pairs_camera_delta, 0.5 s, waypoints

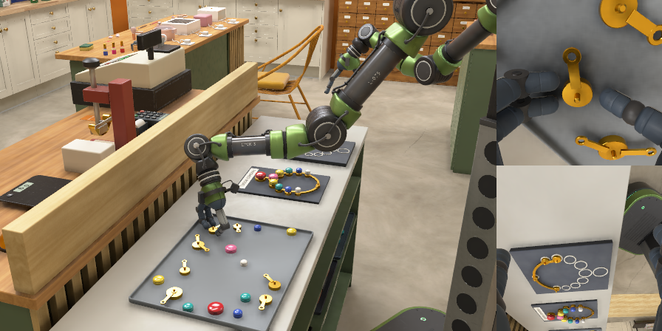R 390 -296 2173, -8 98 17, 95 13 -30, 126, tips 0 -75 146, 12 74 147, -12 74 147. L -95 184 1504, 0 91 41, 53 35 -77, 32, tips 0 25 129, 12 -24 130, -12 -24 130. Base. Camera 1608, 0 -91 -41

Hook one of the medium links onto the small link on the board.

R: rotation rx=-0.1 ry=+0.0 rz=+0.1 | L: position x=+0 y=+2 z=+1 grip=+1 thumb thumb_x=+0 thumb_y=+0 thumb_z=+0 index index_x=+0 index_y=+0 index_z=+0 middle middle_x=+0 middle_y=+0 middle_z=+0 | base forward=+0 left=+0 turn_left=+0.0
